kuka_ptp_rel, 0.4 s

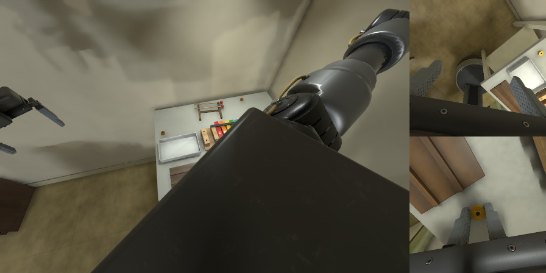R joints 36 104 -132 108 4 -6 -137, -8 -626 22, 0 0 -100, 61 -80 0, 24. L joints 117 6 -109 72 -84 30 153, 589 101 373, 0 0 -100, 0 -100 0, 110. Torso joints 789. Base. Head -49 57. Camera 96 -53 692, 36 -41 -84, -75 -66 0

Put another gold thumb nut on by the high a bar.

R: PTP_REL {A1 -4.10, A2 1.10, A3 3.55, A4 1.30, A5 0.45, A6 0.23, A7 0.04}
R: GRIP(18.3)
L: PTP_REL {A1 0.22, A2 -0.01, A3 0.04, A4 -0.06, A5 -0.17, A6 0.18, A7 -0.11}
SET_torso({t1 -2.1})
